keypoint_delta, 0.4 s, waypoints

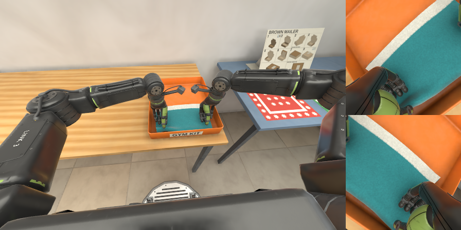R 162 480 335, 3 82 -58, -14 57 81, 25, tips 15 27 124, 21 67 125, 4 67 125, -13 66 122, -28 67 109. L -43 480 319, 6 82 -57, -1 -57 -82, 26, tips 15 -26 125, 21 -67 125, 4 -67 125, -13 -67 122, -28 -69 109. Base. Head -5 52. Camera 526, 0 79 61, 100 0 0

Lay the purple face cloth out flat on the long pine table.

R501468485499501500497505511t500497500i500503500m500503500r500505500l500505500 L501467485500503500500507512t500503500i500497500m499496500r500496500l500496500 B500500500
